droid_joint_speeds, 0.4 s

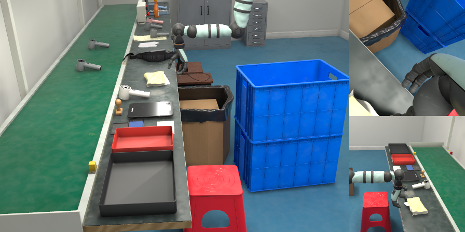R joints 3 4 94 -1 -98 167, 427 -26 65, 60 11 -80, -78 -15 -61, 46, tips 15 16 124, 23 77 126, 5 77 126, -13 77 122, -34 77 109. Torso joints 365. Base. Camera 463 2209 792, -1 -91 -42, -100 3 -4

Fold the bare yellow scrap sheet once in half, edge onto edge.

[0.07, 0.27, -0.22, 0.01, -0.05, 0.02, 0.53, 0.000, 0.000, 0.000, 0.000, 0.000, 0.000, 0.000, 0.000, 0.000, 0.000, 0.000, 0.000, 0.000, 0.000, 0.000, 0.000, 0.000, 0.000, 0.000]
